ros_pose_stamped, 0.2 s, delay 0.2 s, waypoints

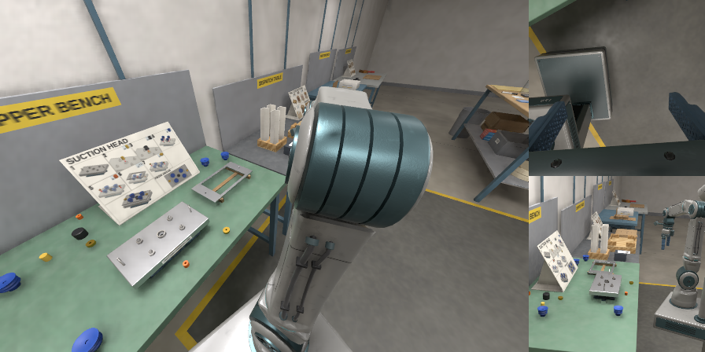R 283 -299 214, 0 0 -100, 0 -100 0, 110. Base. Head -37 39. Camera -7 99 604, 63 -47 -62, -60 -80 0
pose: {position: {x: 0.2831, y: -0.2990, z: 0.2135}, orientation: {x: 1.000, y: 0.000, z: 0.000, w: 0.000}}
gripper: {position: 0.1100}
base: {forward: 0.0000, left: 0.0000, turn_left: 0.000}
head: {pan: -0.640, tilt: 0.673}

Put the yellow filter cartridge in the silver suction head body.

pose: {position: {x: 0.2826, y: -0.2993, z: 0.2138}, orientation: {x: 1.000, y: 0.000, z: 0.000, w: 0.000}}
base: {forward: 0.0079, left: 0.0000, turn_left: 0.001}
